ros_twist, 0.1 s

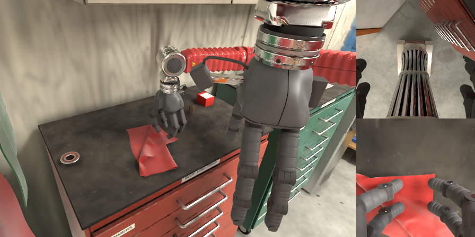R 568 -393 36, -1 0 -100, -85 52 0, 32, tips 18 -24 146, 18 24 146, -18 24 146, -18 -24 146. L 399 -6 266, 0 0 -100, 0 -100 0, 126, tips 18 74 147, 18 -74 147, -18 -74 147, -18 74 147. Camera 477 235 479, 8 -84 -53, -99 -14 7

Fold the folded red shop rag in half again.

right_twist: {linear: {x: 0.002, y: -0.001, z: -0.045}, angular: {x: 0.00, y: 0.00, z: 0.00}}
right_gripper: {position: 0.033}
right_thumb: {thumb_x: 0.000, thumb_y: 0.000, thumb_z: 0.000}
right_index: {index_x: 0.000, index_y: 0.000, index_z: 0.000}
right_middle: {middle_x: 0.000, middle_y: 0.000, middle_z: 0.000}
right_ring: {ring_x: 0.000, ring_y: 0.000, ring_z: 0.000}
left_twist: {linear: {x: 0.000, y: 0.000, z: 0.000}, angular: {x: 0.00, y: 0.00, z: 0.00}}
left_gripper: {position: 0.126}
left_thumb: {thumb_x: 0.000, thumb_y: 0.000, thumb_z: 0.000}
left_index: {index_x: 0.000, index_y: 0.000, index_z: 0.000}
left_middle: {middle_x: 0.000, middle_y: 0.000, middle_z: 0.000}
left_ring: {ring_x: 0.000, ring_y: 0.000, ring_z: 0.000}
